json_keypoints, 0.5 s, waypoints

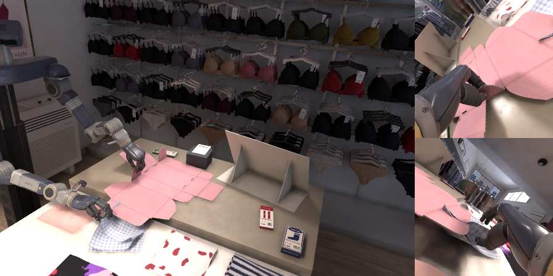R 715 -124 19, 70 9 -71, 70 9 71, 37, tips 15 21 124, 24 73 125, 6 73 125, -10 40 65, -21 39 59. L 631 167 65, 1 12 -99, -100 -5 -1, 0, tips 12 -39 123, 18 -50 125, 2 -51 125, -10 -42 56, -22 -42 51. Base. Camera 1460 -783 820, -40 82 -41, 88 46 7
{"right": {"points": [631.1, -135.4, 103.3, 695.3, -126.9, -1.7, 735.4, -122.0, 38.8], "thumb": [15.4, 21.0, 124.0], "index": [23.7, 73.0, 125.2], "middle": [6.4, 73.4, 124.8], "ring": [-9.8, 40.2, 65.1], "little": [-21.0, 39.5, 58.7]}, "left": {"points": [629.9, 151.9, 184.5, 620.6, 166.1, 65.3, 640.5, 167.2, 65.5], "thumb": [12.4, -38.9, 123.4], "index": [18.0, -50.5, 125.3], "middle": [2.0, -51.5, 124.7], "ring": [-10.1, -42.5, 56.2], "little": [-21.8, -41.9, 51.2]}, "base": [0.0, 0.0, 0.000]}

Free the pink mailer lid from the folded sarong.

{"right": {"points": [636.4, -133.8, 97.2, 701.8, -125.3, -6.6, 739.6, -120.6, 31.6], "thumb": [15.1, 22.9, 124.2], "index": [23.7, 70.9, 125.4], "middle": [6.5, 70.5, 125.2], "ring": [-10.5, 40.2, 66.0], "little": [-20.9, 39.7, 59.3]}, "left": {"points": [629.9, 152.0, 184.7, 620.5, 166.4, 65.5, 640.4, 167.5, 65.7], "thumb": [16.4, -66.9, 110.4], "index": [19.5, -35.9, 119.0], "middle": [5.3, -38.3, 117.0], "ring": [-10.6, -42.0, 56.7], "little": [-21.2, -41.0, 51.9]}, "base": [-0.2, 0.1, 0.000]}
